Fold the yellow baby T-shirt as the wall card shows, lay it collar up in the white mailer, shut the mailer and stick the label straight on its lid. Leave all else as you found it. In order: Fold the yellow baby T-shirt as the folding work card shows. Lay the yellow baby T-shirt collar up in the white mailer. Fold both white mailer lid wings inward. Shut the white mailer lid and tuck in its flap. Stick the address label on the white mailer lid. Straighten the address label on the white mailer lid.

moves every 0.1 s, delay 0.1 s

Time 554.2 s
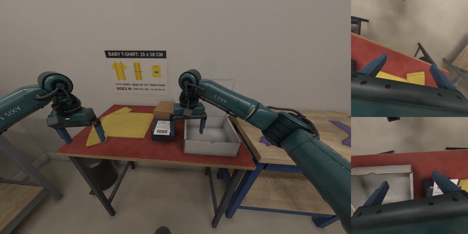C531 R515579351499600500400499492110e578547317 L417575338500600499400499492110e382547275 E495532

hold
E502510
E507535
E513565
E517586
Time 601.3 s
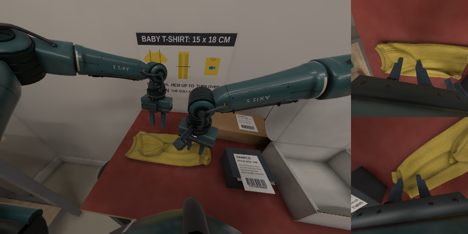C538 R521591322504599513411498545033e587511298 L486582345497599489596500473033e428509313 E507538

R494509496503486500500 L526503502499494501500
R495509496503486500500 L527504502499494501500
R496507498502487500500e498501501 L527505500499494501500
R498507499502488500500 L526505498499495501500
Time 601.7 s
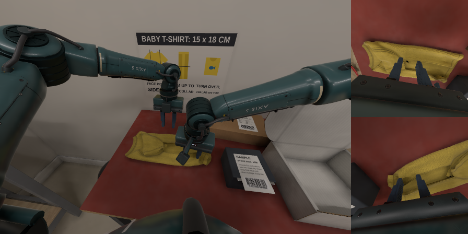C538 R519595320501598517404496527033e587513299 L496583346496599487598501481033e439511316 E507538

R501506500502493500500 L526506496
R504506500 L525507494
R506506501 L526507493
R507506501 L526508494
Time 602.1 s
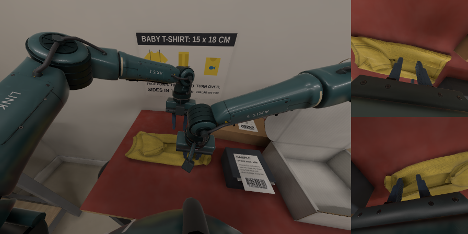C538 R519598320499598520401496514033e587513299 L509586344496599486599502486033e449513317 E507538

R508505502 L525508495
R509504502 L524508494
R509503501 L521507494
R508502501 L519507496
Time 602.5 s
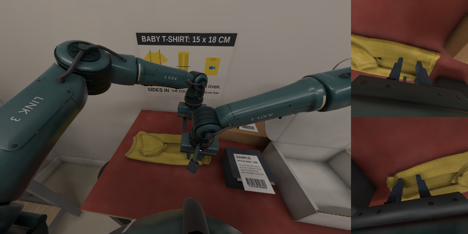C538 R522600321499598520401496514033e590515299 L520590342496599486599502486033e458516317 E507538

R508502501 L517507497
R509502502 L515508497
R510501502 L513507498
R509501501 L512507498
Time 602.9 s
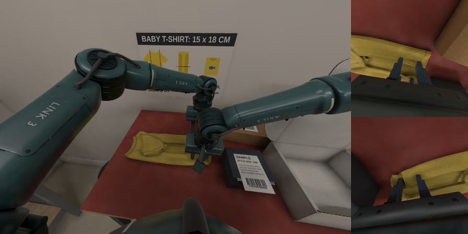C538 R526601321498598520401496514033e594515297 L528593340496599486599502486033e465520317 E507538

R509501501 L510506498
R508501502 L508505498
R505501501
hold
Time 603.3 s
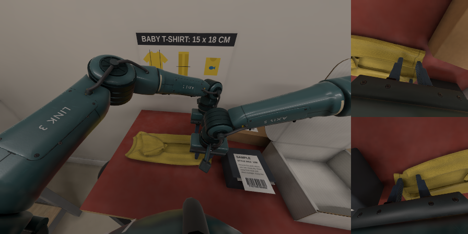C537 R530601322499598520401496514033e597516296 L532595339496599486599502486033e470522316 E507538

R500500500
L500500500
hold
R502500500 L501502500
R505501499 L502505499
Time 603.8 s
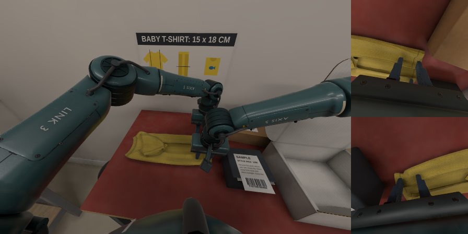C538 R530602322499598520401496514033e597516295 L533596339496599486599502486033e470522316 E507538

R505502499 L503507500
R504503500 L503507501
R503503500 L503507501e506501498
R502504499 L502507501e505502499
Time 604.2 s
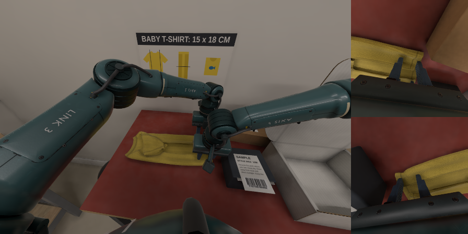C537 R532602322499598520401496514033e599516295 L534598339496599486599502486033e471524316 E507538

R501504499 L501507500
R500504500 L499506500
hold
L500502500
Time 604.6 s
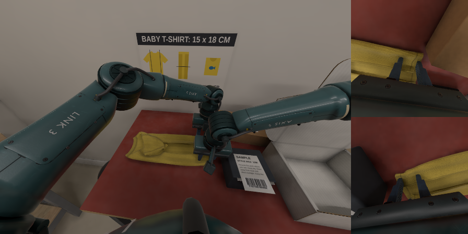C537 R532604322499598520401496514033e599517295 L534601340496599486599502486033e472525316 E507538

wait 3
L499502500
R500501500499500500496 L499502501500500501495
L498502501
R498502501500500501490 L498503500500500500494
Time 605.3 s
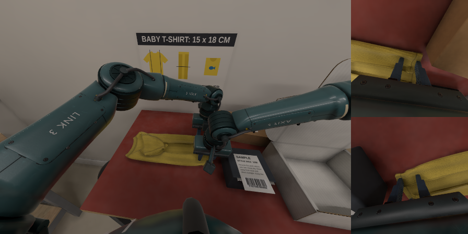C537 R533603322499598520401496514029e599517295 L534601340496599486599502486028e472525316 E507538

R497502501 L497502500
R497502500500500500497 L497502500500500501495
R497502500 L497502500
R497502500500500500494 L497503501499500500494
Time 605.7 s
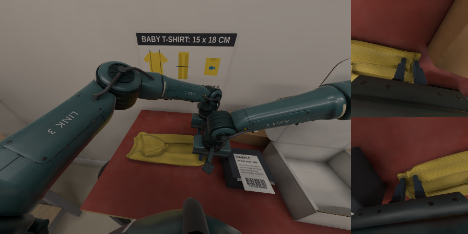C537 R532604322499598520401496514020e599517295 L533601340496599486599502486019e472525317 E507538

R497503500 L497503501
R497502500500500500495 L497503500500500500495
R497502500
R497502500499500501497 L497503500500500501497
